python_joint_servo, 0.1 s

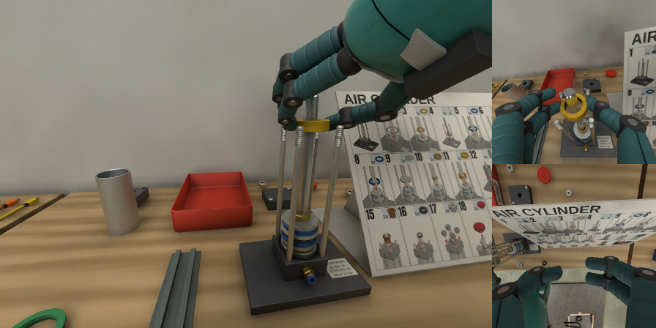R joints 114 86 -90 90 -68 99 -62, 442 -379 306, 0 0 -100, 0 -100 0, 29, tips 0 -24 129, 12 22 130, -12 22 130. L joints 132 7 -97 104 -113 93 29, 409 -125 228, 86 12 -50, 0 -97 -23, 38, tips 0 25 146, 12 -34 147, -12 -24 149. Torso joints 488. Base. Head -9 17. Camera 200 -14 240, 94 -14 -30, -15 -99 0
right.servo_j([1.992, 1.494, -1.569, 1.577, -1.181, 1.725, -1.080])
right.gripper.move(0.029)
right.move_thumb(0.000, -0.024, 0.129)
right.move_index(0.012, 0.022, 0.130)
right.move_middle(-0.012, 0.022, 0.130)
left.servo_j([2.308, 0.126, -1.691, 1.808, -1.969, 1.615, 0.501])
left.gripper.move(0.038)
left.move_thumb(0.000, 0.025, 0.146)
left.move_index(0.012, -0.034, 0.147)
left.move_middle(-0.012, -0.024, 0.149)
torso.move(0.488)
base.move(0.000, 0.000, 0.000)
head.move(-0.151, 0.300)

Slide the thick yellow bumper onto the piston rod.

left.servo_j([2.278, 0.097, -1.723, 1.805, -1.999, 1.609, 0.537])
left.gripper.move(0.023)
left.move_thumb(0.000, 0.019, 0.144)
left.move_middle(-0.012, -0.015, 0.146)
head.move(-0.153, 0.300)
